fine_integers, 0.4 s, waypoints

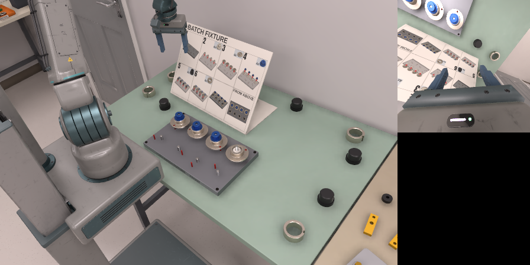R 497 128 264, 4 3 -100, -48 87 1, 78. Base. Camera -169 -729 850, 47 56 -68, 68 -72 -12
49734,12823,26384,-7754,29983,290,7773,0,0,0

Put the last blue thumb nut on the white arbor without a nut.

49755,12825,26357,-7743,29984,295,7773,5513,3,0
